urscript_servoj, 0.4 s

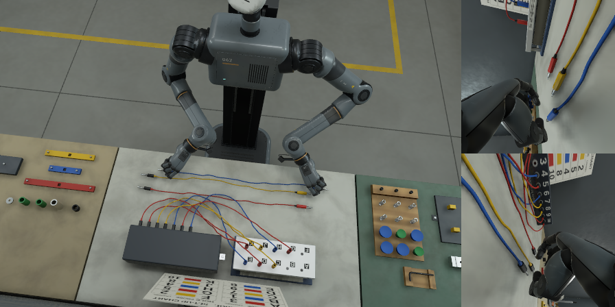R joints -16 23 -36 114 -55 -83 39, 412 -283 41, 4 -72 -69, 97 -14 20, 13, tips 17 26 107, 26 66 109, 6 44 75, -13 40 66. L joints -6 59 -48 121 -31 -91 63, 406 366 38, 3 72 -70, -97 -16 -20, 13, tips 17 -26 108, 26 -67 109, 6 -44 75, -13 -40 66. Torso joints 730. Base. Camera 965 22 1394, -44 -3 -90, -12 99 3
servoj([-0.2833, 0.4044, -0.6360, 1.9954, -0.9658, -1.4526, 0.6852]) # right
rq_move(222) # right
set_thumb([0.017, 0.026, 0.107]) # right
set_index([0.026, 0.066, 0.109]) # right
set_middle([0.006, 0.044, 0.075]) # right
set_ring([-0.013, 0.040, 0.066]) # right
servoj([-0.1103, 1.0268, -0.8428, 2.1062, -0.5372, -1.5831, 1.1005]) # left
rq_move(220) # left
set_thumb([0.017, -0.026, 0.108]) # left
set_index([0.026, -0.067, 0.109]) # left
set_middle([0.006, -0.044, 0.075]) # left
set_ring([-0.013, -0.040, 0.066]) # left
set_torso([0.730])
set_base([0.000, 0.000, 0.0000])

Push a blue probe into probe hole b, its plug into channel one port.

servoj([-0.2980, 0.4281, -0.6452, 1.9458, -0.9713, -1.3872, 0.7376]) # right
set_index([0.025, 0.067, 0.109]) # right
set_middle([0.006, 0.043, 0.074]) # right
servoj([-0.1334, 1.0625, -0.8780, 2.0704, -0.5905, -1.4690, 1.1327]) # left
set_thumb([0.017, -0.026, 0.107]) # left
set_base([0.000, 0.000, -0.0002])
